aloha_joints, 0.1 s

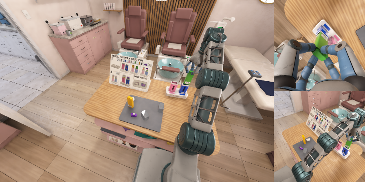R joints 6 -6 40 37 0 98 -97, 719 -25 1129, 11 0 -99, -11 99 -1, 39, tips 0 -27 157, 18 0 155, 0 31 158, -17 0 154. Torso joints 595. Base. Camera 16 188 1567, 64 21 -74, 31 -95 0
[0.110, -0.096, 0.691, 0.640, 0.001, 1.702, -1.693, 0.24, 0.000, -0.027, 0.157, 0.018, 0.000, 0.155, 0.000, 0.031, 0.158, -0.017, 0.000, 0.154, 0.595, 0.000, 0.000, 0.000]

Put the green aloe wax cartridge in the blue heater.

[0.156, -0.163, 0.610, 0.791, 0.043, 1.596, -1.706, 0.15, 0.000, 0.007, 0.138, -0.015, 0.001, 0.131, 0.002, -0.019, 0.123, 0.012, 0.001, 0.135, 0.595, 0.000, 0.000, 0.000]
